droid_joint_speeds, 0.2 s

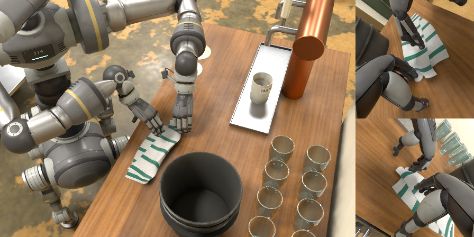R joints 97 -9 -88 102 -136 86 -114, 454 247 934, 1 -7 -100, 73 68 -4, 81, tips 13 -9 104, 18 86 105, 3 88 105, -11 89 103, -23 87 86. L joints -44 79 55 128 81 -51 -14, 480 359 916, 4 13 -99, -77 64 6, 44, tips 12 -11 105, 17 -66 105, 4 -68 105, -11 -68 102, -23 -70 92. Torso joints 187. Camera 1209 34 1869, -60 25 -76, 41 91 -1

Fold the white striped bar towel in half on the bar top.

[-0.05, -0.28, -0.09, -0.29, -0.09, -0.07, 0.09, 0.01, 0.000, 0.000, 0.000, 0.000, 0.000, 0.000, 0.000, 0.000, 0.000, 0.000, 0.000, 0.000, 0.000, 0.000, 0.000, 0.00, 0.01, 0.00, 0.00, -0.01, 0.00, 0.01, 0.44, 0.000, 0.000, 0.000, 0.005, -0.010, 0.006, 0.000, 0.000, 0.000, 0.000, 0.000, 0.000, 0.000, 0.000, 0.000, 0.000]
